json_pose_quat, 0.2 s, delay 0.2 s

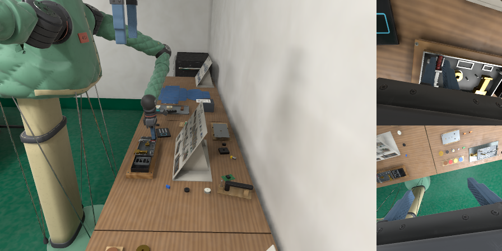R 469 -589 689, 0 0 -100, 0 -100 0, 110. L 424 111 64, 11 -5 -99, -1 -100 5, 15. Base. Camera 603 -1183 745, 1 91 -42, 100 0 3
{"right": {"position": [0.469, -0.589, 0.689], "rotation": [0.001, -1.000, 0.000, 0.001], "gripper": 0.110}, "left": {"position": [0.424, 0.111, 0.064], "rotation": [0.024, 0.998, -0.004, 0.057], "gripper": 0.015}, "base": [0.000, 0.000, 0.000]}

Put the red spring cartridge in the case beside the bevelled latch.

{"right": {"position": [0.470, -0.588, 0.688]}, "left": {"position": [0.425, 0.113, 0.078], "rotation": [0.017, 0.998, -0.002, 0.060], "gripper": 0.018}}
